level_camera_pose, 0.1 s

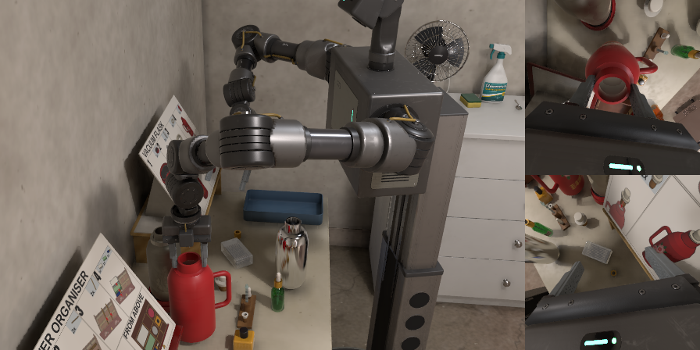R -104 889 1490, -26 82 -51, -89 0 46, 110. L -167 872 1084, 0 100 0, 100 0 5, 60. Base. Camera 1955, 1 50 87, 100 -1 0
R474722623474582449411500546110 L458718521500600500600500505060 B500500500

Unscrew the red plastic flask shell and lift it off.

L458719521500600500600500505050
